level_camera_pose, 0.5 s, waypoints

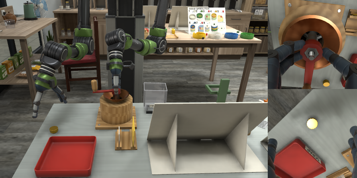R -348 487 842, 0 100 0, 53 0 85, 126, tips 0 -75 146, 12 74 147, -12 74 147. L -75 458 956, 0 100 1, 5 1 -100, 29, tips 0 25 144, 12 -20 146, -12 -22 146. Base. Camera 1356, 1 43 90, 100 -1 0
R413622461500600500553500585126t500500500i500500500m500500500 L481615489500600501505501400029t500500500i500500500m500500500 B500500500

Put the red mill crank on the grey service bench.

Rm500499500 L481611489500600501505501400013t500473488i500521492m500522492
